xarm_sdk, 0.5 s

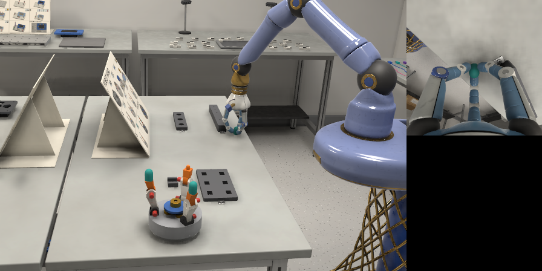R 389 -369 840, 0 0 -100, 42 -91 0, 15, tips 0 -16 146, 13 8 146, -14 8 146. Base. Camera 781 1287 1526, -15 -91 -39, -99 14 4
arm.set_servo_cartesian([389.1, -368.5, 839.9, 179.9, 0.1, 24.7])
arm.set_gripper_position(93)
arm.move_thumb(0.0, -15.7, 146.0)
arm.move_index(13.5, 7.8, 146.1)
arm.move_middle(-13.9, 7.8, 145.7)
base.move(0.0, 0.0, 0.0)

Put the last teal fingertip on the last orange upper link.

arm.set_servo_cartesian([396.5, -354.8, 886.4, 179.9, 0.1, 24.2])
arm.set_gripper_position(3)
arm.move_thumb(0.0, -0.7, 138.6)
arm.move_index(-5.5, -3.7, 134.7)
arm.move_middle(5.1, -3.3, 134.5)
